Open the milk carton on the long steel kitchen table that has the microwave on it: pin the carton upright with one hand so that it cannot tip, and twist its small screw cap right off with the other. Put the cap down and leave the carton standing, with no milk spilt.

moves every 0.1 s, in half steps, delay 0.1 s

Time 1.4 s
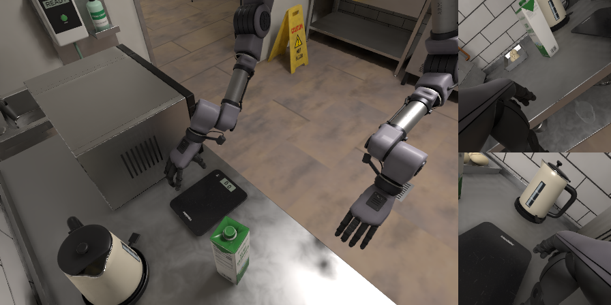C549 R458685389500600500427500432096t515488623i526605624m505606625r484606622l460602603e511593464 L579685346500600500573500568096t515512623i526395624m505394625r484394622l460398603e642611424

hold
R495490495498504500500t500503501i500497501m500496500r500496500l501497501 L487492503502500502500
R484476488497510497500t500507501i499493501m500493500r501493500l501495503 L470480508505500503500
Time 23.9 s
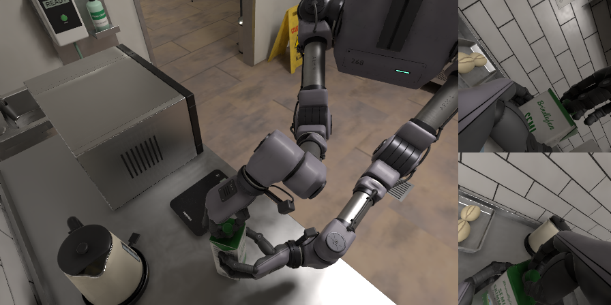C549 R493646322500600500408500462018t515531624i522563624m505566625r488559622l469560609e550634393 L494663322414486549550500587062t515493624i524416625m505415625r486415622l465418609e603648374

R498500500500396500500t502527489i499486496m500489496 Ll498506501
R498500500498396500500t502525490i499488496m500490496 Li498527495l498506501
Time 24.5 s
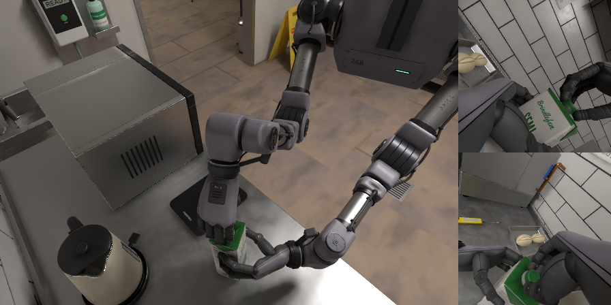C549 R493645322499600500493500400019t515530624i522563625m505565625r488559622l469560609e536640399 L494663321414486549550500587062t516492624i524416625m505415625r486415622l465418609e603648374

R496500499500396498500 Li498527495l498506501
R498502500500398498500t500517495m500494498 Li498527495l498506501
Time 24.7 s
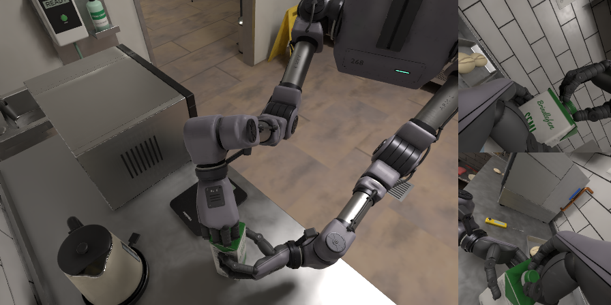C549 R493645322499600501539501408019t516529624i522563625m505564625r488559622l469560609e525633399 L494663321414486549549500587062t516492624i524416625m505415625r486415622l465418609e603648374

R498502500499404496500 Li498527495l497505500
R500502500499414496500t499518494 Li498527495l497505500
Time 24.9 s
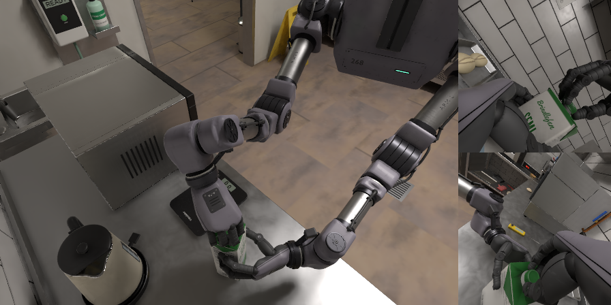C549 R493645322499600500563501422019t516529624i522563625m505564625r488559622l469560609e522629399 L494663321414486549549500587062t516492624i524416625m505415625r486415622l465418609e603648374

R500498500500442498500t499520494i499492498 Li498527495l497505500
R502490500500472500500t500521493i499491497m500493498 Li498527495l497506501
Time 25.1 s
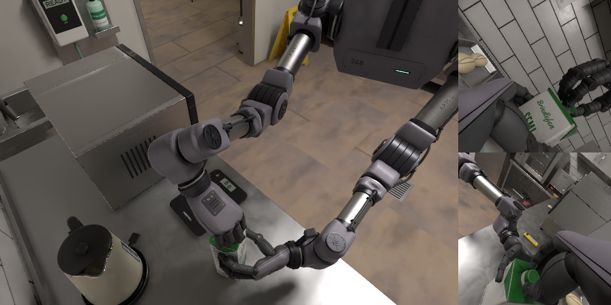C549 R493645322500600500584500445019t515530624i522563625m505565625r488559622l469560609e517613395 L494663321414486549549500587062t516492624i524416625m505415625r486415622l465418609e603648374

R502490500t501521493i499490497 Lt502455489i498527495l497506501
R502494500m500491497 Li498527495l497506501
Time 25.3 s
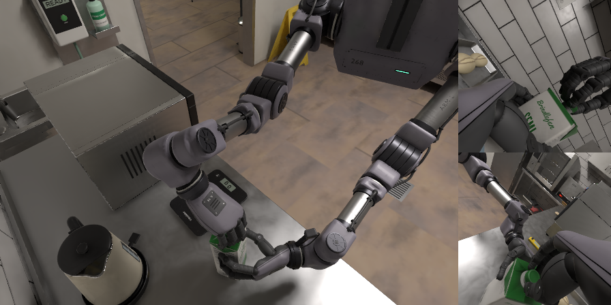C549 R493644322500600499585500448018t514531624i522563625m505566626r488559622l469560609e517611394 L494663321414486549550500587062t516493624i524416625m505415625r486415621l465418609e603648374

Rt502515495i500493498m500491496 Li498526495l497505500
Rt501510497i500496498m500492496 Li498526496l497505500
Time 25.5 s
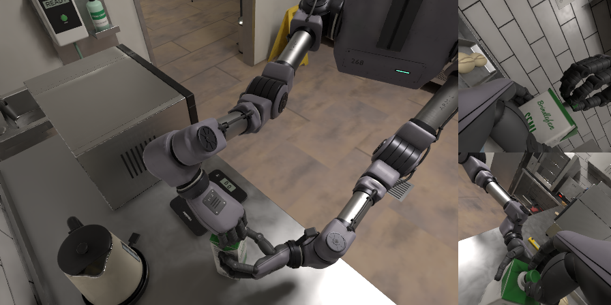C549 R493644322500600499585500448018t514531624i522563625m505566626r488559622l469560609e517611394 L494663322414486549550500587062t516493624i524416625m505415625r486415621l465418609e603648374

Ri500496499m500492497 Li499526496l497505500
R500498500500502498500t502511497 Lt501476498i499513499m500508499r500504500l498503501
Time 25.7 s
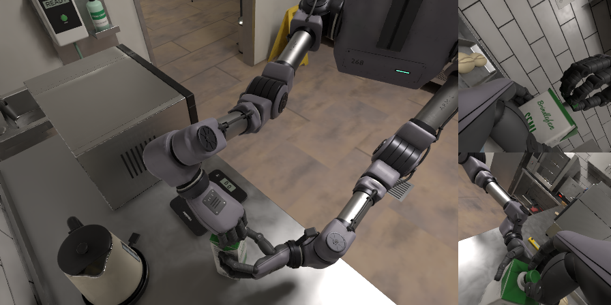C549 R493644322500600500585500448019t513530624i522563625m505566626r488559622l469560609e517611394 L494663322414486549550500587062t516493624i524416625m505415625r486415621l465418608e603648374

R500492502500508500500t502516495i500494498m500492497 Lt501500500i500500499m500501500r500501500l500500501
R499488504500516500500i500493498m500491497 Lt500501500i500499500m500499500r500499500
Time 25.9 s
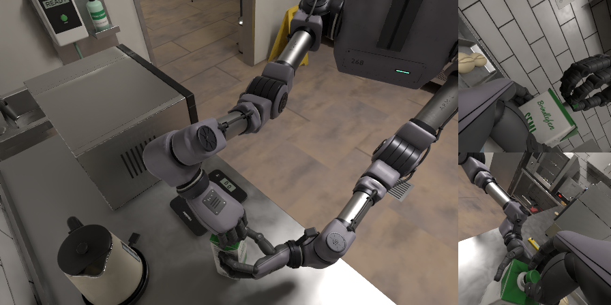C549 R493643322500600500584500446019t514530624i522563625m505566626r488559622l469560609e517612395 L494663322414486549550500587064t516495624i524416625m505415625r486415622l465418609e603648374

R501486506500524500500t502517495i499492498m500490497r500499500 Ll500499500
R502482509500530500500 Lt500498500i500499500m500499500r500498500
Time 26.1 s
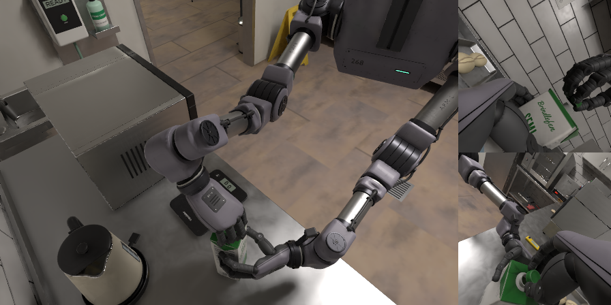C549 R493642322500600500581500441019t514531624i522563625m505566626r488559622l469560609e517614395 L494663322414486549550500587067t516497624i524415625m505414625r486415622l464417609e603648374

R505480515502534500500t502518494i499492497m500490496 Lt500498500i500499500m500499500l500498499
R507482522502538498500t502519494i499491497m500489496 Lt500502500i500495500m500495500r500495500l499495500
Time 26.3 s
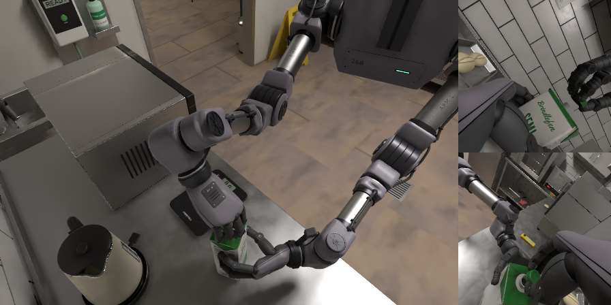C549 R493639324500600500571500430019t514531624i522562625m505566626r488558622l469560609e518622397 L494663322414486549550500587068t516497624i524414625m505414625r486413622l464416609e603648374

R508484526500540498500t503520494i499490497 Lt500505500i501492500m500492500r499492500l498491499
R510488531500540500500t503521493 Lt500508500i501490500m500490500r499490500l498491498
